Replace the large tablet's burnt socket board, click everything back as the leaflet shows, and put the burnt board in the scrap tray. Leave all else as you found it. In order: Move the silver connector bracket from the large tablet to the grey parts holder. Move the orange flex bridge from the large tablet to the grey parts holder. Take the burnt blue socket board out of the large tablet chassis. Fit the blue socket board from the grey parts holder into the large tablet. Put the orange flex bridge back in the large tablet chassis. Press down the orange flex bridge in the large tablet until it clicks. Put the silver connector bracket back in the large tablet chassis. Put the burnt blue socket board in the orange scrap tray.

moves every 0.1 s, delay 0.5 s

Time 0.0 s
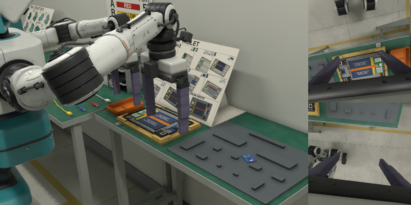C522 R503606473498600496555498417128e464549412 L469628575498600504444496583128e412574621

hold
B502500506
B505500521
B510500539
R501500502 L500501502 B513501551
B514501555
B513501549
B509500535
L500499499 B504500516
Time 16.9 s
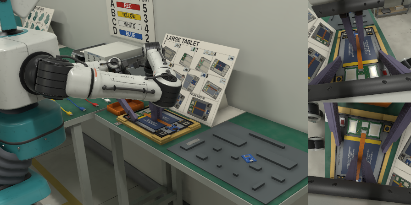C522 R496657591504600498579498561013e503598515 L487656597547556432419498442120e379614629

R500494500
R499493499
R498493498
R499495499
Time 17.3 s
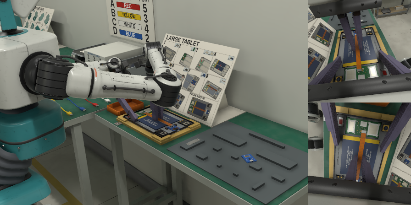C522 R497657591504600498580498561013e502598516 L487656597547556432419498442120e379614629

hold
hold
R500501500
R501500499
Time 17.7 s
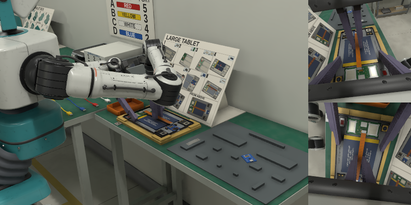C522 R496654591504600499579498561013e503597516 L487656597547556432419498442120e379614629

R504493495
R508487488
R516490474
R524497461
R528501456
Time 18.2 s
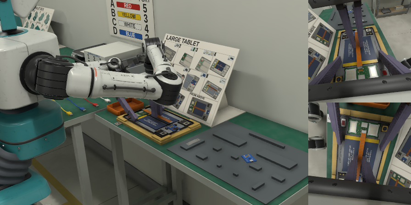C522 R496653590504600498579498561013e503597515 L487656597547556432419498442120e379614629

R528502457
R528501457499500500500
R528501456e502492457
R528502456e500490459
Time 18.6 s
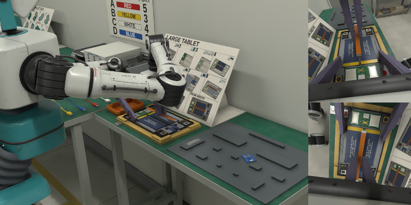C522 R502649582504600499579497561013e506595510 L487656597547556432419498442120e379614629

R528503456
R528502458
R529500458
R528499457
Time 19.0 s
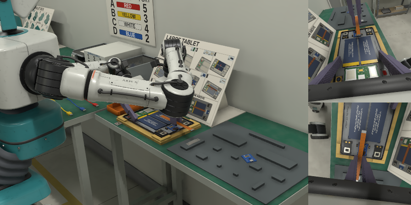C522 R515649563504600499579497561013e509595490 L487656597547556432419498442120e379614629

R527498456
R527500458
R525503461
R518512471
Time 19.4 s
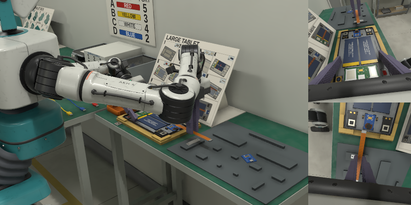C522 R528650544504600499579498561013e509591472 L487656597547556432419498442120e379614629

R512520483
R507523493
R503521498
R501514501
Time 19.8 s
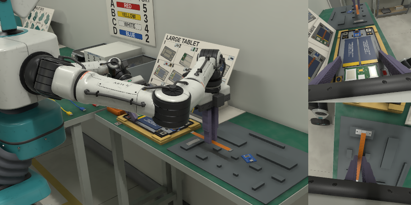C522 R540649526504600499579498561013e506587458 L487656597547556432419498442120e379614629

R500507502500500500514
R500502501500500500508
hold
hold
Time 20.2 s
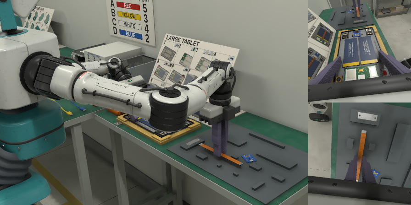C522 R545657519504600498579498561013e504586454 L487656597547556432419498442120e379614629

hold
hold
hold
hold
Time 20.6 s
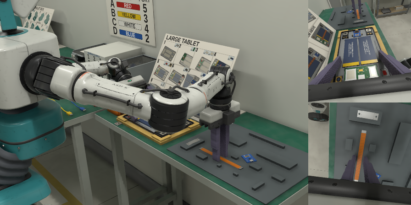C522 R545660520504600498579498561027e504588454 L487656597547556432419498442120e379614629

R499488502
R497476506500500500495
R490473518
R481478531e508498516
R476487542499500500505
R473495546
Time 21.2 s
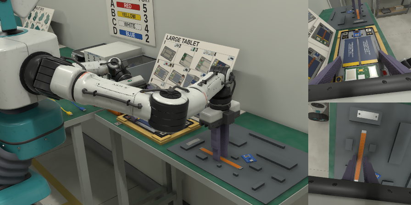C522 R545660520504600498579498561021e504587454 L487656597547556432419498442120e379614629

R473501548500500501500
R475503547
R474502547
R474501545
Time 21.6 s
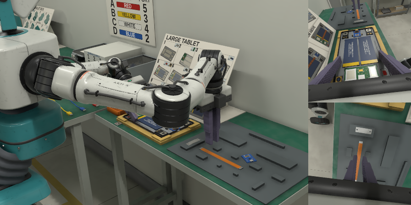C522 R539649529505600498580497561016e506586458 L487656597547556432419498442120e379614629

R475502545
R476504542
R483510528
R491515512
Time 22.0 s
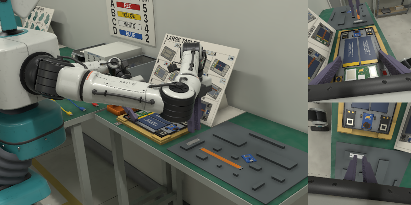C522 R526649550504600498579498561016e509590473 L487656597547556432419498442120e379614629

R497512503
hold
hold
hold
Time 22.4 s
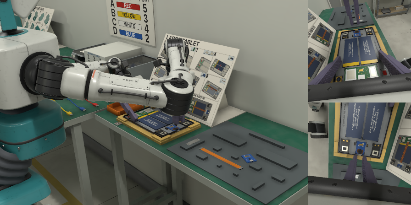C522 R514650568504600498579498561016e510594491 L487656597547556432419498442120e379614629

R500506501
R499510502
R499510501
R500507501
R500505500
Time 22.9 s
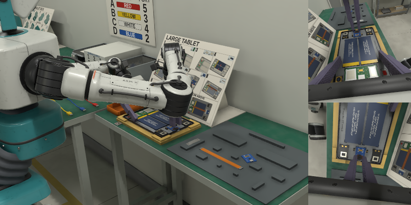C522 R513653569504600498580498561016e509596494 L487656597547556432419498442120e379614629

R500504500
hold
R500503500500500500491
hold
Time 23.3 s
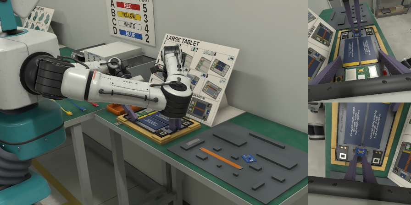C522 R512656570504600498579498561016e508597494 L487656597547556432419498442120e379614629

hold
hold
hold
hold
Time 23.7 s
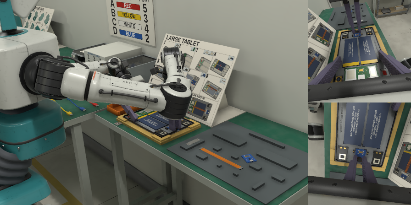C522 R512657570504600498580497561016e508598494 L487656597547556432419498442120e379614629

hold
hold
R500501500
R500500500
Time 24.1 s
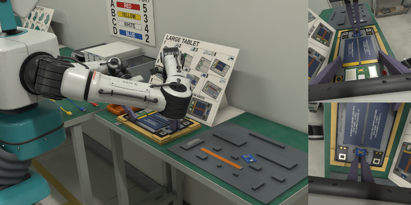C522 R512657570505600498580497561008e508598494 L487656597547556432419498442120e379614629

R500498500
R500495500
R500492501
R501492501
hold
R501499500
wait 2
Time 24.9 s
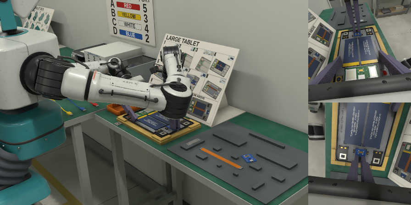C522 R512656569504600498580497561008e508598494 L487656597547556432419498442120e379614629

R491492504e501495504 L498502500
R481484508e501494509 L498494499
R474482512e500495515 L498486493
R472484516e499495520 L498481487500500500460
R475489518e499492522 L497481483500500500460
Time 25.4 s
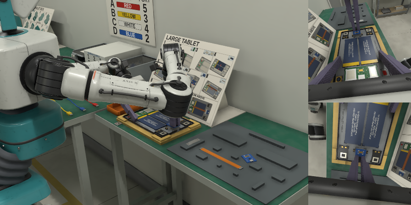C522 R512654570504600498579497561008e509597494 L487656597547556432419498442120e379614629

R479494520e499489521 L498481481500500500460
R485498519 L502486482
R488500517 L504493486500500500460
R493501510 L503498491500500500460
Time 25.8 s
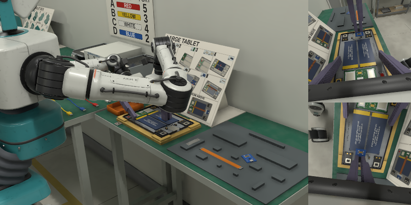C522 R504648573505600498580497561008e509595498 L486652594546558433419498442120e378613630

hold
hold
L500501500500500500460
L500501500500500500460
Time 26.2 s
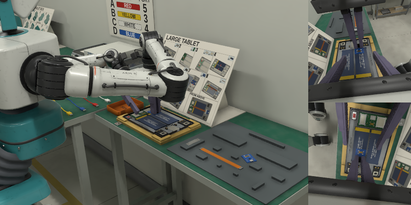C522 R495645581505600498580497561008e508591507 L487645587547558433419498442080e377611631

L500500500500500500473
L500500500
hold
hold
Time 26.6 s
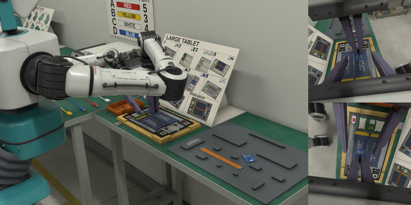C522 R494645583504600498580498561008e507591510 L487645585547558433419498442065e378611631

L500500499499500500495
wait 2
R501500501500500500508 L499500500
hold
L499500499500501500500
